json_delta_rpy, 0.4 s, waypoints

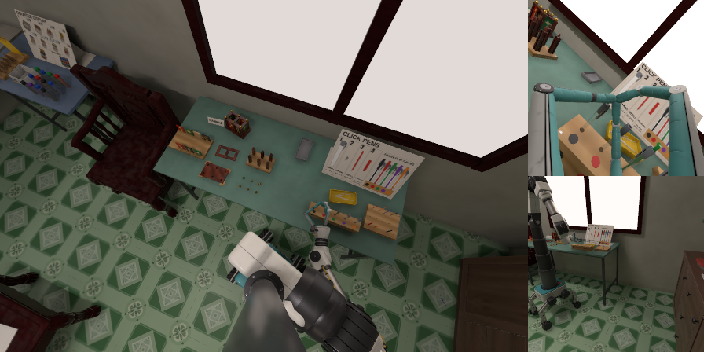R 440 6 914, 83 56 -3, 56 -81 18, 0, tips 0 -6 167, 5 3 167, -5 3 168. Base. Head 39 69. Camera 15 27 2038, 28 23 -93, 63 -78 0

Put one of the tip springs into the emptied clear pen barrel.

{"arm": {"rotation": {"roll": 0.5, "pitch": -0.5, "yaw": 0.0}, "grip": 0.06, "thumb": {"thumb_x": 0.0, "thumb_y": -5.3, "thumb_z": 0.9}, "index": {"index_x": 5.1, "index_y": 3.0, "index_z": 0.0}, "middle": {"middle_x": -4.3, "middle_y": 2.1, "middle_z": -0.1}}, "base": {"forward": -0.2, "left": 0.2, "turn_left": 0.0}}
